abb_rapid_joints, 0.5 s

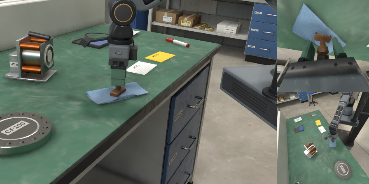R joints -83 51 71 0 59 12, 134 565 52, 0 -1 -100, 95 -32 0, 54. Torso joints 473. Camera -713 803 387, 87 -31 -40, -31 -95 7
MoveAbsJ [-82.6,51.0,70.9,-0.2,58.6,11.7], vmax, fine, tool0;
g_MoveTo 53.9;
Set_torso [473.3];

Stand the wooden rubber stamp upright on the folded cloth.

MoveAbsJ [-82.7,45.6,72.5,-0.2,62.2,11.8], vmax, fine, tool0;
